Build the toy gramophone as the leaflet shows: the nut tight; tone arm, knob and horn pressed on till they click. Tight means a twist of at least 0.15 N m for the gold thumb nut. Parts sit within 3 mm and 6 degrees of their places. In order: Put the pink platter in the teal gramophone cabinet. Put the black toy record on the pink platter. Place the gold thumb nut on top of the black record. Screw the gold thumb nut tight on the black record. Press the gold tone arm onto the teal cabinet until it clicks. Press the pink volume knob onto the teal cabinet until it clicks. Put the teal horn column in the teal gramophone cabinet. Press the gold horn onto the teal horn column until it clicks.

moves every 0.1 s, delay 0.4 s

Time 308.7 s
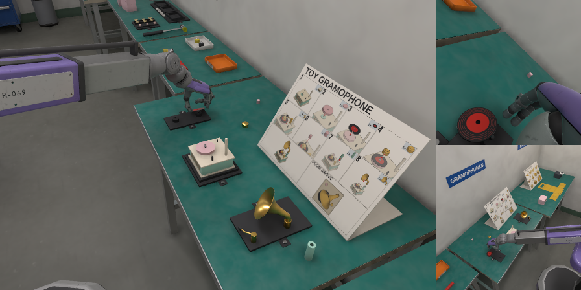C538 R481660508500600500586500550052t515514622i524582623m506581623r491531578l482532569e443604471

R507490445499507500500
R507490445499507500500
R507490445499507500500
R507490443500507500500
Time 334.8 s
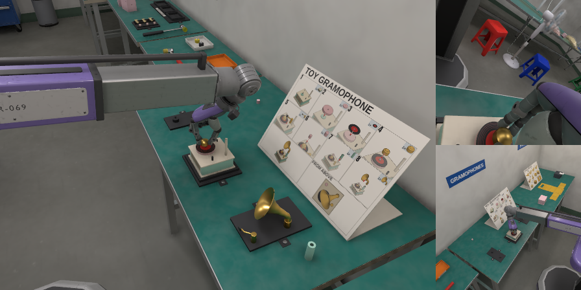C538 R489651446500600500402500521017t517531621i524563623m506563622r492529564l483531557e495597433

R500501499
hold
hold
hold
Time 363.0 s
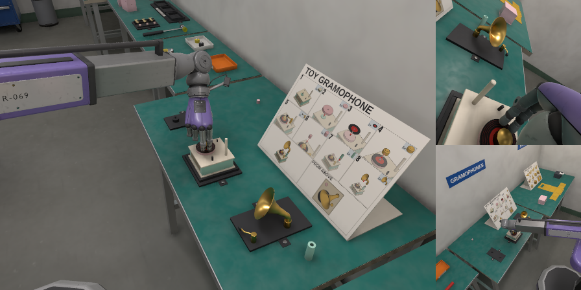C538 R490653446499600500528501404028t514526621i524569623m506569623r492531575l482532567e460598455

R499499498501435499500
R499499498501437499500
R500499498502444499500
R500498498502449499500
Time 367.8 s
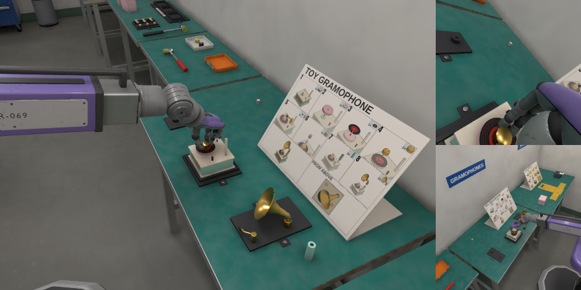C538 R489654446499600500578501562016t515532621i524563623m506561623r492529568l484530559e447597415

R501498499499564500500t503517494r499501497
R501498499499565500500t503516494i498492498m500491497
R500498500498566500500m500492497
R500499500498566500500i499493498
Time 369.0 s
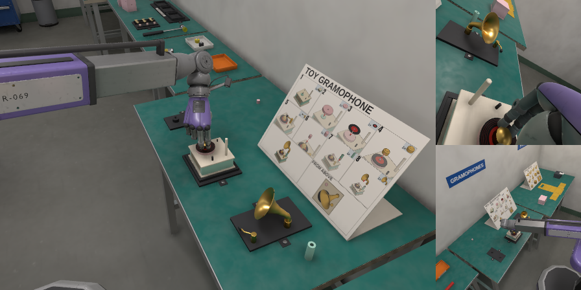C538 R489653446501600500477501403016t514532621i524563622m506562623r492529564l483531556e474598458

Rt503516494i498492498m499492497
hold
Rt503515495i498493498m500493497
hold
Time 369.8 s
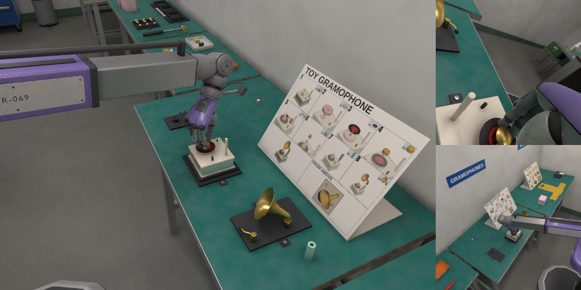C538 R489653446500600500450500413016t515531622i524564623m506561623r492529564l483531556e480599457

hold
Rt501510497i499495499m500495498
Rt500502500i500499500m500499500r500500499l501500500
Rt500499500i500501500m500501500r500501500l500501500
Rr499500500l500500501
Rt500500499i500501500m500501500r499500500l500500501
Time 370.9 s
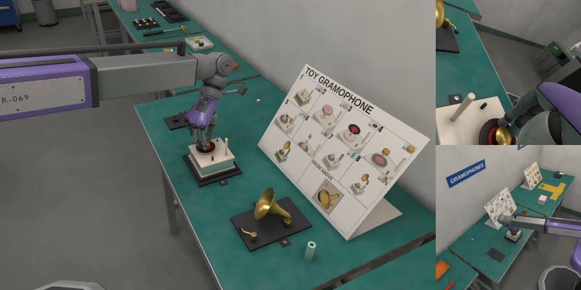C538 R489653446500600500450500413021t514529622i524565623m506564623r492529565l482531557e480598457

R500499499500491500500t501500500i499500500r500501507l501499507
R499499499500470500500i499501500r500501504l500500506
R499499499500450500500r500500506l500500506
R499499499500441500500r500500505l500502508
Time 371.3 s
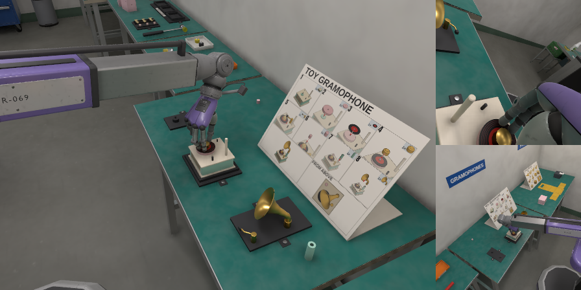C538 R489653446500600500450500413028t514525622i524568623m506568623r492529566l482531558e480598457

R499498499500439499500
R499499498500439499500r499501502l500502504
R498499498500439499500r499501502
R498499499500439499500
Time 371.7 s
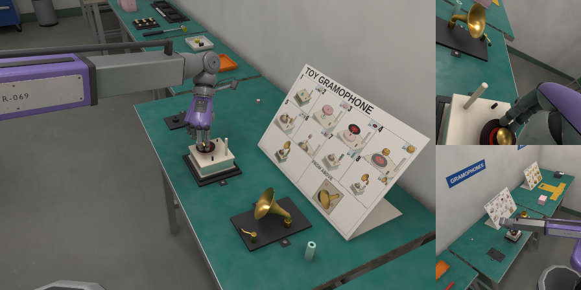C538 R489653446499600500504500400029t515525622i523569623m506570623r492529574l482530566e466598458

R498498499501438499500r500501501
R499498498501439499500
R499499498501439499500
R499499498501444499500
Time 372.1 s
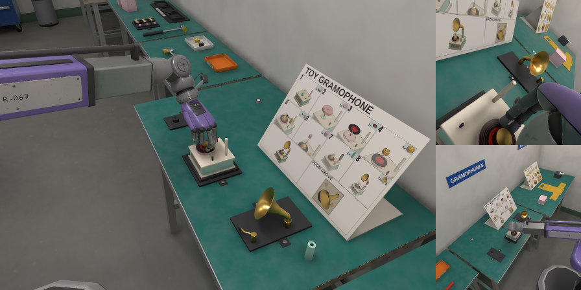C538 R489653446499600499577500436029t515525622i523569623m506570623r491531578l482532570e447597445

R500499498501447500500
R500499498502450500500
R501499499502450500500
R501498499502448500500
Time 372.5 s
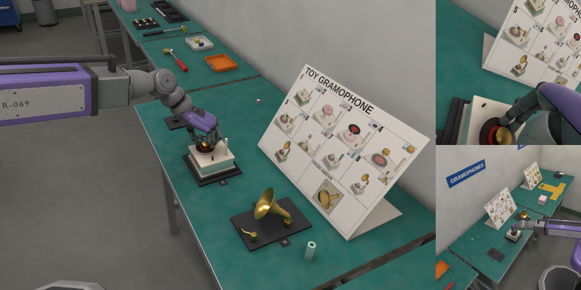C538 R489653446499600499599501512029t515525622i523569623m506570623r491531578l482532570e442597425

R501499499502444500500
R501499499502441500500
R501498500502439500500
R501498500501439501500
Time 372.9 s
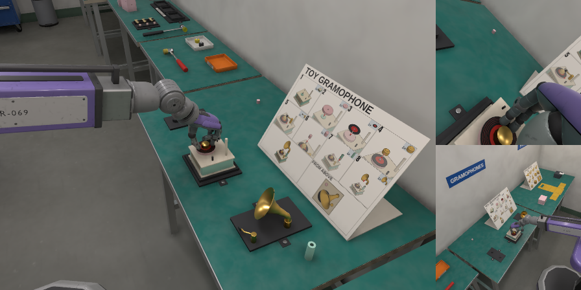C538 R489653446500600498569502573029t515525622i523569623m506570623r491531578l482532570e451597413

R501498499501438502500
R501498499501448502500
R501498499501470502500
R500499500500490501500
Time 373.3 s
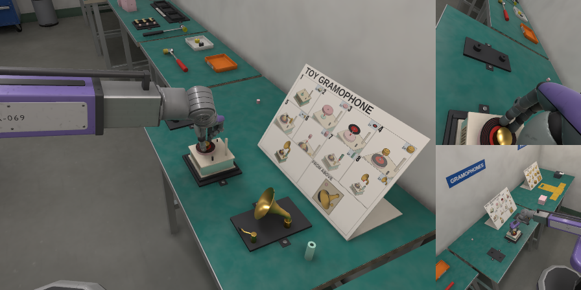C538 R489653446502600499494501600029t515525622i523569623m506570623r491531578l482532570e471597410

hold
hold
hold
hold
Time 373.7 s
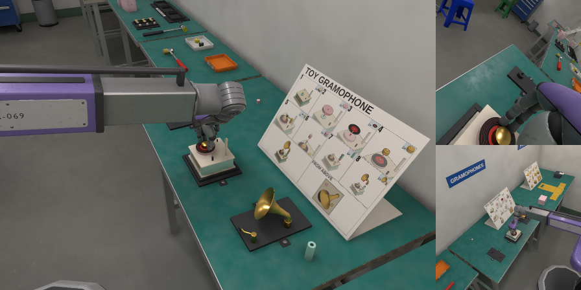C538 R489653446500600500449500586029t515525622i523569623m506570623r491531578l482532570e484598415

R499500499
hold
hold
R499499500
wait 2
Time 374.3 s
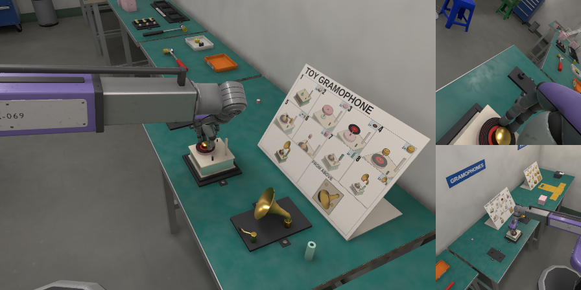C538 R489653446500600500450500586029t515525622i523569623m506570623r491531578l482532570e484598415

Rt500501500m500498500
R499500499t500505500i500496500m500494500
hold
R499500499500503500500t500504500i500496500m500494500
R500500499500521500500t500499500i500496500
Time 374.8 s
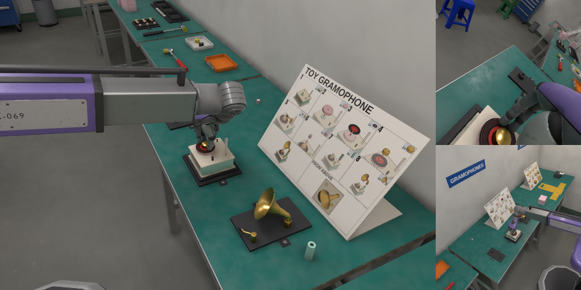C538 R489653446500600500450500586029t515526622i523569623m506570623r491531578l482532570e483598415

R499500499500542500500t500500499m500499500
R499500498500554500500t501514496i499495499m500493497r500499498l501500499
R499500498500557499500t503528489i498488496m499486493r500499496l501499496
R500500499500557499500t505535483i498483494m499480490r500499496l502499496
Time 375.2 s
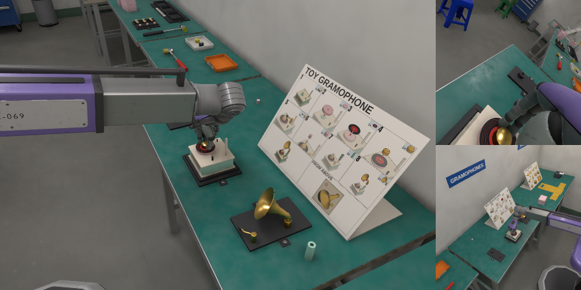C538 R489653446500600500458500591020t515529622i524565623m506563624r491531578l482532570e481598414

R499499499500557499500r500499496l502499496
R499499499500554499500t506534483i497483494r500499496l502500496
R499499499500552499500i496485495r500499496l501499496
R499499499500550499500t507532484m496482492r500499496l501499496
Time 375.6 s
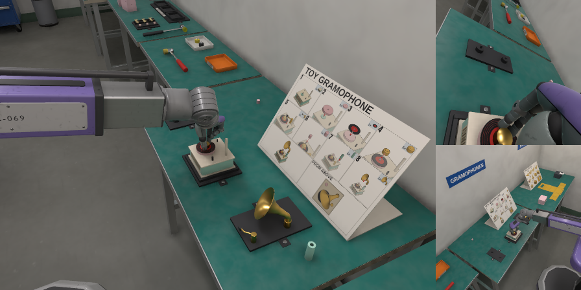C538 R489654446499600499532501595016t514531621i524562622m507562622r491531575l483531567e462598409

R499499499500549499500t508530486i497487496m496484493r500499496l500499496
R499499499500551499500t508527488i497488497m496485494r500499496
R500499499500554500500t508525489i497489497m498486494r500499496
R500499499499557500500t507523490r500500496l500501499
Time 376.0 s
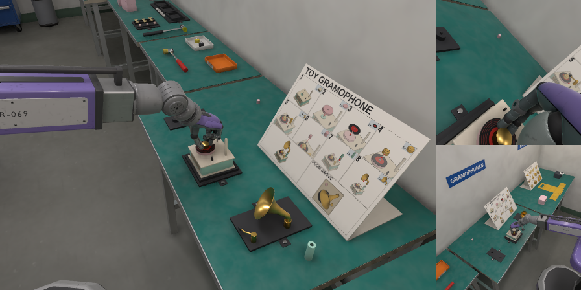C538 R489654446499600500586501551016t512531621i524562622m509562622r492529571l484530561e446597417

R500499499499558500500t506522491i498489497m499488495r500500496l500501499
R500499499499558500500t506521492i499490497l500501499
R500499499499559500500t508520492r500500497
R500499499499558500500i498492498
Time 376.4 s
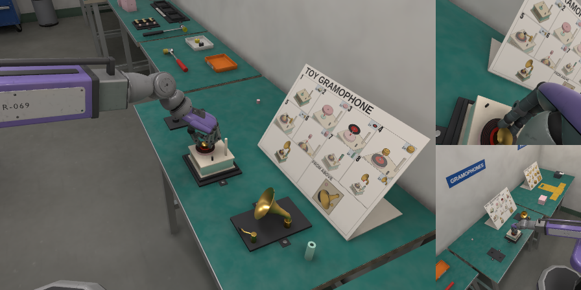C538 R489654446499600501598501482016t514531622i523563623m507562623r492528567l483530558e442597432

R500498500499557500500t512520492i497490497m500490496
R501498499499548501500t514523490i497488496m500490495
R501498499499528501500t514524490i497487496m500489496
Rt515524489m500489495
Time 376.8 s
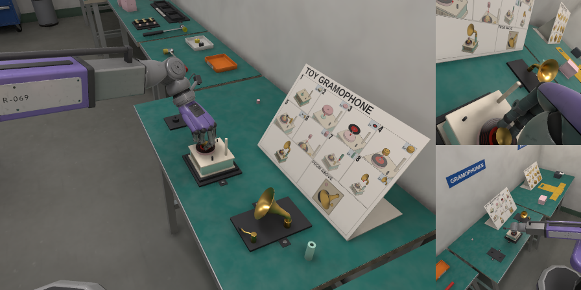C538 R489654446501600501558501418013t509533621i525562622m505560622r492528565l483531556e451598450

Rt516525489i496487496
Rt516524490i496488497
Rt516522490m501489495
Rt516521491i497489497m501491496
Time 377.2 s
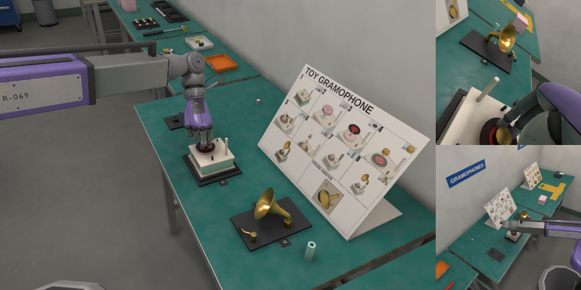C538 R489653446501600500518500402013t509533621i525562622m505561622r492528565l483531556e461598457

Rt515519493i498490497m500492497
R502499498t512517494i499491498m499494498
Rt511515494i498489497m499495498
Rm500496498
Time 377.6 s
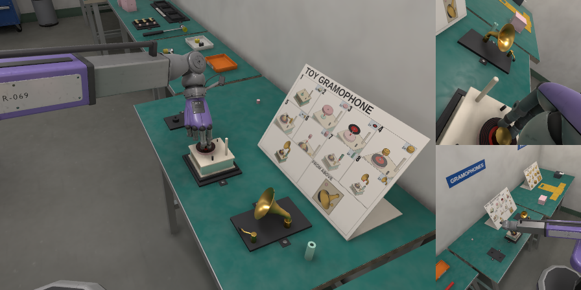C538 R489653446500600500518500402014t513532621i523564623m506560622r492528565l483531556e461598457

Rt511516494
Rt512522491i498487496m500495498r500501498
R501500499t510522491m500493497r500501499
Rt504509498i499495499m500497499r500500499
Rt500499500i500501500m500501500r500499500
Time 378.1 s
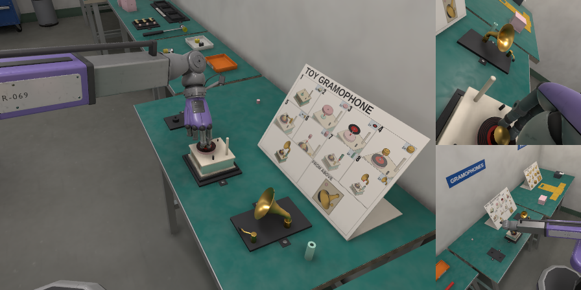C538 R489653446500600500518500402014t513531621i523563623m506558622r492529564l483531556e461598456

R501500498
Rt501499500i500501500m500501500
Rt501499500i500501500m500501500
Rt502498500i500503500m500503500
Rt503496500i500504500m500508500r500500503l500500502
Rt504496500m500510500l500499506
Rt502498500m500507500r499502507l499500507
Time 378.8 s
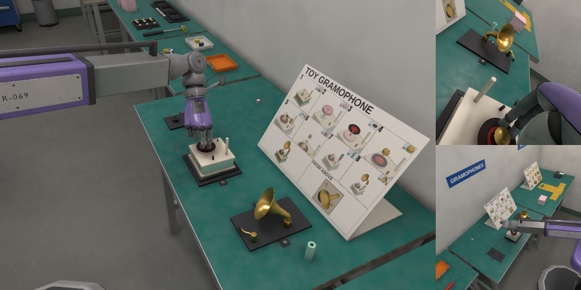C538 R489653446500600500518500402019t511529621i523565623m506560622r492528565l483531557e462598456

R499499499500498500500t501500500m500502500r499501506l500501509
R499499499500483500500r499501505
R500498499500464500500m500499500r500501503l500501506
R499498499500452500500m500500501r500501503
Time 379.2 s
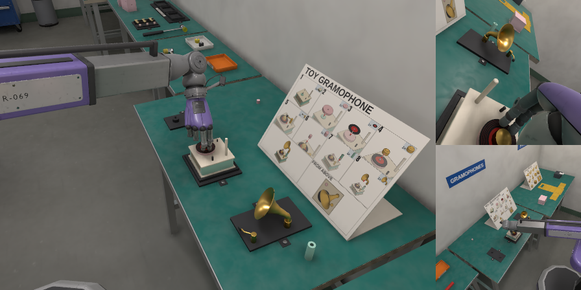C538 R489653446500600500518500402029t515525621i523569623m506569622r492528568l483530560e462598456

R499498499500449500500r500501502
R499498499501449500500i501501500r500501502l500501502
R500498498501451499500
R500498498501466499500
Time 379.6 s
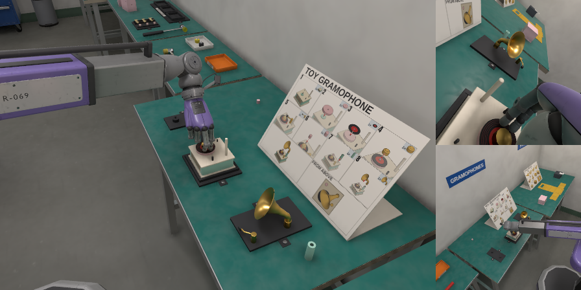C538 R489653446500600500546500411029t515525621i523569623m506570622r492530576l482531568e453598451

hold
hold
hold
hold
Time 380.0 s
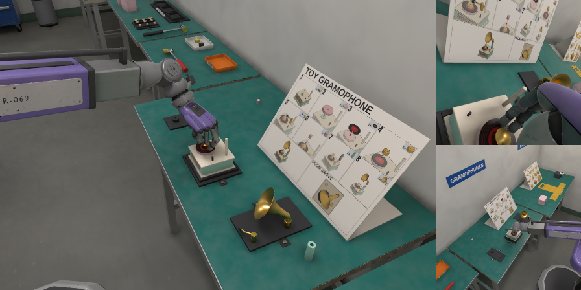C538 R489653446500600499592500460030t515525621i524570623m506570623r492531578l482532570e443597437

hold
R499500500
hold
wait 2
R500500499t500502501i500498501m501497500
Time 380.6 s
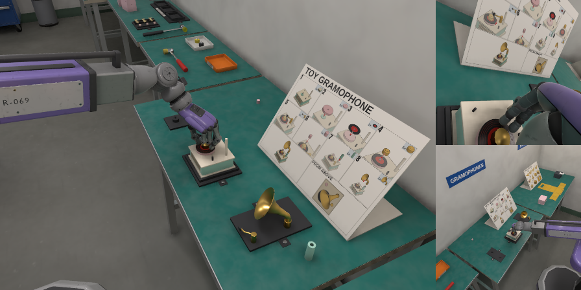C538 R489653446500600500594500465030t515525621i524570623m506570623r492531578l482532570e443597436

R500501499t500506501i500495501m501495500
Rt500509500i500494500m500495500
R500500499t500505500i500493499m500494500
Rt500501500i500495499m500494500
R500500498500503500500t502517493i498490498m499491496r500499498l501500499
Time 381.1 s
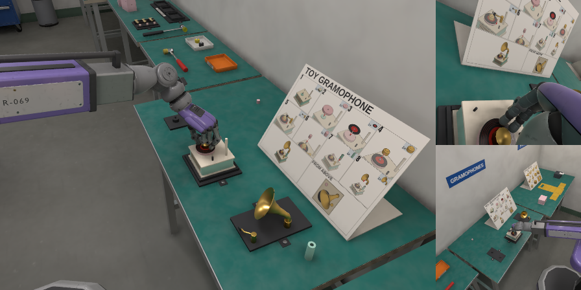C538 R489653446500600500594500465028t515526622i524569623m506568623r492531578l482532570e443597437

R499500498500518500500t505535483i497482495m499484492r500499496l501499496
R500500499500534500500t507544473i496477492m499479488l502499496
R500500499500545500500t507542474r500499496l502499496
R500500499500547500500t509539478m502482491r500499496l502500496
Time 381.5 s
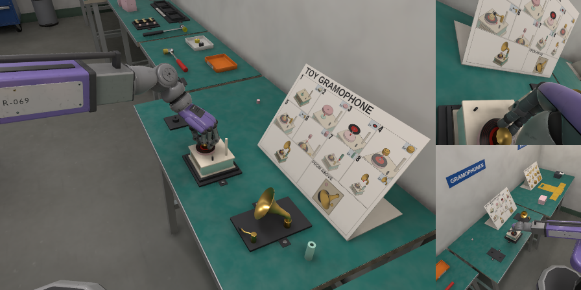C538 R489653446500600500594500465019t515529623i524563623m507564624r492531578l482532570e443597437

R501499498499548500500t510531485i492482494m505490496r500499496l501499496
R502499498499546500500t511522491i492485495m503493497r500499496l501499496
R503500500499531500500t507515495i494490497m498495498r500499496l500499496
R502500499500514500500t510511497i497493498m499498499r500499496
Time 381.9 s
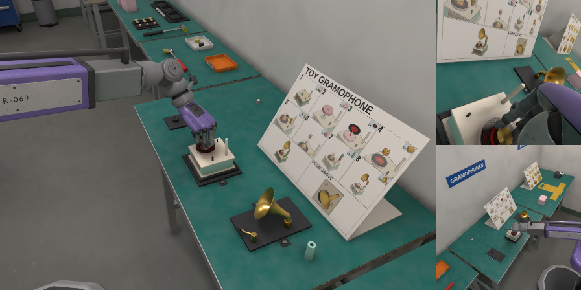C538 R489654446500600501569501427008t510536620i529560622m501557620r492530574l483531565e450598449

R501499499500505501500t512508498i497495499m500498499r500499496l500500498
R501499499500503501500t513512496i497493498m500495498r500499496l500501499
Rt513520493i497489498m500492497r500500497
Rt513522491i497487497m500490496r500500497l500501499
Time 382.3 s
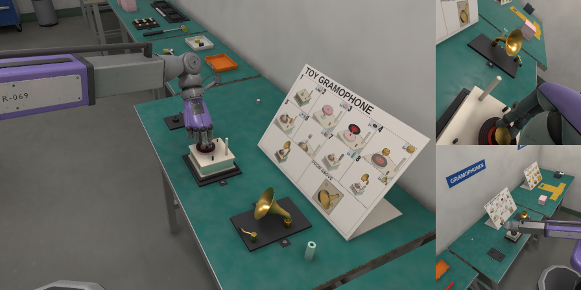C538 R489654446501600500524500403010t505535620i526561622m506560622r492529569l484530560e460599456

Rt514525489i496485496m499489495
Rt513522491i497488497m499490496r500501498
R500500499t513518493i497491497m500493497r500501498
Rt507509498i499495499m501497499r500500499
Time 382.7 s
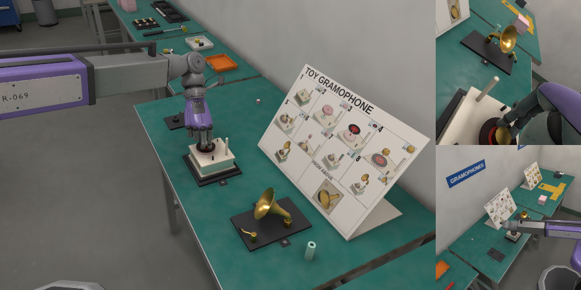C538 R489653446500600500521500402011t506535620i525562623m506560622r492528566l483531558e461598456

Rt500501500i499500500m501500500r500499501
Rt500499500i500501500m500501500
hold
Rt501499499i500501500m500501499
Rt501499500i500501500
Rt502495500i500505500m500505500l500500501
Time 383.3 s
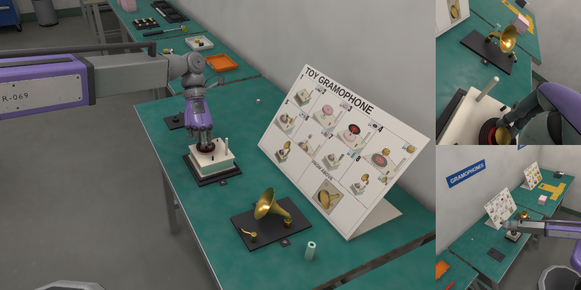C538 R489654446500600500521500402013t505533621i526562623m506560622r492528565l483531557e461598456

Rt507491501i499512500m500510501r500500503l500500502
Rt509491501i498507500m500512501r499502507l500500508
Rt507496501m500506500r499502507l500500506
Rm500501500r500501504l499501509
Rt502501501i500499500m500498501r500501503
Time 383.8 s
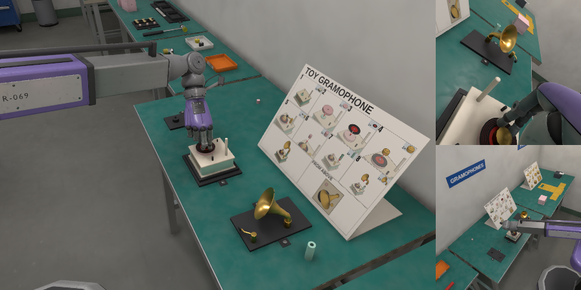C538 R489654446500600500521500402025t507528621i526569624m506567622r492528566l483531558e461599456

Rt502501501m500498501r500501503l500501506
Rm500499500l500501502
Rt502501500r499501502l500501502
hold
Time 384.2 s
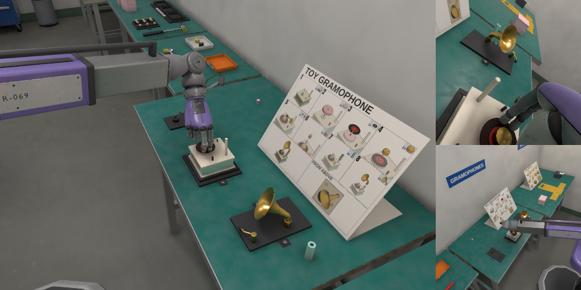C538 R489654446500600500521500402034t514524622i524572623m506572623r492530574l482531567e461598456

Rt502500500r500501501
R500498498t502500500
R500490497500499499500
R501481493501496499500
R506481480503488498500t499500500
R512487465504481497500
R515494453505476497500
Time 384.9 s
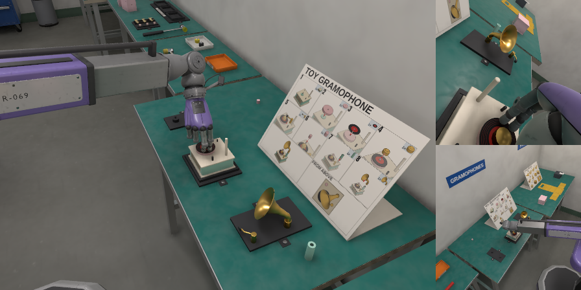C538 R489653446500600500521500402032t516524622i524571623m506571623r491532578l481532570e461597456

R516498450505474497500
R517500448505474496500
R518500448505474495500
R517500447505474495500
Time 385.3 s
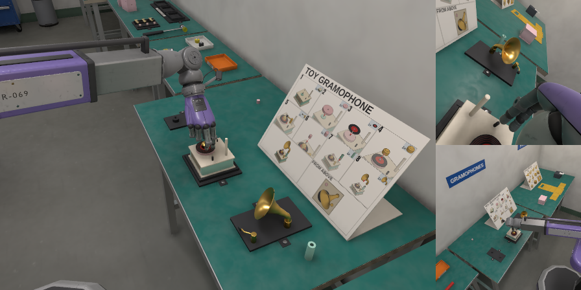C538 R492647437502600504538503408032t515524622i524571623m506571623r492532578l482532570e457592441

R516500447505474496500
R517501446505474496500
R518501446505474496500
R518501446506474495500
